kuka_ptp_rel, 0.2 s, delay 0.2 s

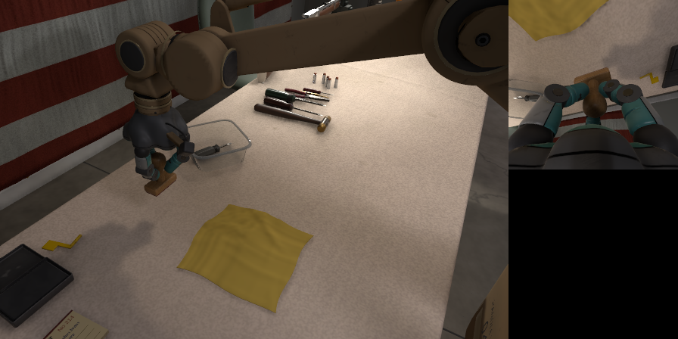R joints -4 60 108 0 87 -38, 775 49 883, 5 1 -100, 75 66 4, 18, tips 0 -18 117, 17 10 119, -17 10 119. Torso joints 29. Camera 347 454 1297, 39 -70 -60, -86 -51 3

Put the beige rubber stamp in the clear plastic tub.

PTP_REL {A1 3.25, A2 1.51, A3 -1.47, A4 -0.04, A5 0.13, A6 -2.00}
GRIP(2.6)
